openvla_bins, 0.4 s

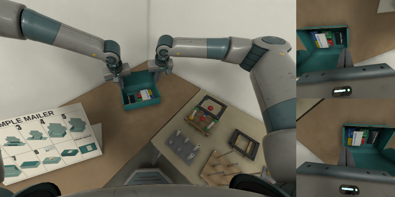R 53 -118 692, -7 40 91, -99 11 -13, 2. L -162 -74 653, -7 41 91, -94 29 -20, 2. Base. Head -2 50. Camera 625, 0 -64 -77

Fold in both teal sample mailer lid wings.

129 140 130 151 123 130 6 129 140 131 151 122 131 0 128 128 128 128 128
